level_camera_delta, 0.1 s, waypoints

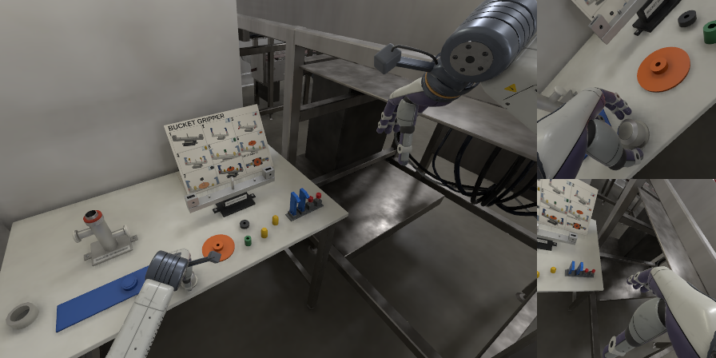R 243 250 432, 0 100 0, 6 0 100, 96, tips 15 -12 123, 21 106 124, 4 106 125, -13 107 122, -28 104 102. L -238 690 407, 0 100 -1, 34 -1 -94, 55, tips 15 -12 124, 24 -82 126, 6 -82 125, -10 -40 66, -21 -39 60. Base. Camera 1539, 0 62 78, 100 0 0

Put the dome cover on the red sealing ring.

R500501500 L500501500501500500499t500499500i500500500m500500500r500500498l501500499 B500500500
